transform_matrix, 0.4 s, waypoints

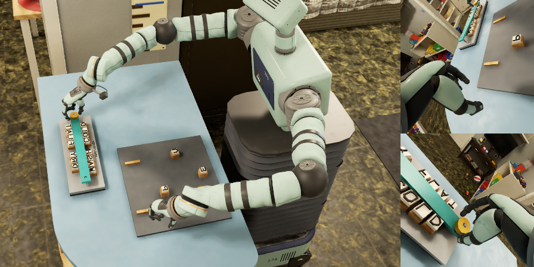R 742 -152 54, 1 0 -100, 100 5 1, 17, tips 3 19 105, 23 61 105, 5 37 59. L 556 379 105, 0 0 -100, -74 67 0, 27, tips 12 -12 104, 13 -67 105, 5 -36 62. Base. Camera 764 1157 1308, -25 -65 -72, -96 28 8
right matrix: -0.053 0.999 0.009 0.742 0.999 0.053 0.001 -0.152 0.000 0.010 -1.000 0.054; gripper: 0.017; thumb: 0.003 0.019 0.105; index: 0.023 0.061 0.105; middle: 0.005 0.037 0.059
left matrix: -0.668 -0.744 0.002 0.556 -0.744 0.668 -0.004 0.379 0.001 -0.004 -1.000 0.105; gripper: 0.027; thumb: 0.012 -0.012 0.104; index: 0.013 -0.067 0.105; middle: 0.005 -0.036 0.062
base: 0.000 0.000 0.000

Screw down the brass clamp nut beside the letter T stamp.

right matrix: -0.053 0.999 0.010 0.742 0.999 0.053 0.001 -0.152 0.000 0.010 -1.000 0.054; gripper: 0.004; thumb: -0.002 0.029 0.105; index: 0.027 0.050 0.105; middle: 0.005 0.037 0.058
left matrix: -0.668 -0.744 0.003 0.556 -0.744 0.668 -0.004 0.379 0.001 -0.005 -1.000 0.105; index: 0.013 -0.068 0.105; middle: 0.005 -0.037 0.062
